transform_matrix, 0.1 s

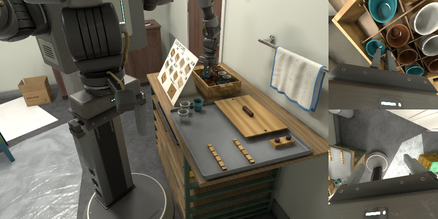R 544 -275 430, 0 0 -100, 0 -100 0, 110. L 48 714 84, -10 -2 -99, 97 23 -10, 15. Base. Camera 863 -449 718, -62 58 -53, 71 70 -7
right matrix: 1.000 0.000 -0.001 0.544 0.000 -1.000 -0.001 -0.275 -0.001 0.001 -1.000 0.430; gripper: 0.110
left matrix: -0.235 0.967 -0.100 0.048 0.972 0.234 -0.022 0.714 0.002 -0.102 -0.995 0.084; gripper: 0.015
base: 0.000 0.000 0.000

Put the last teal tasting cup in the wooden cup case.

right matrix: 1.000 0.000 -0.001 0.544 0.000 -1.000 0.000 -0.276 -0.001 0.000 -1.000 0.430
left matrix: -0.234 0.967 -0.098 0.048 0.972 0.233 -0.022 0.714 0.002 -0.101 -0.995 0.104
